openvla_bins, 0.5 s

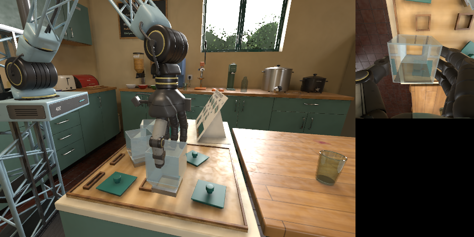R -30 89 469, -1 96 28, 28 -26 92, 90, tips 0 -59 176, 30 54 178, 0 54 178, -30 54 178. Base. Camera 394, 1 -96 -28

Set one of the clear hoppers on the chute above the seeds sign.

131 63 167 128 128 128 126 128 128 128 128 128 128 128 128 128 128 128 128 128 128 128
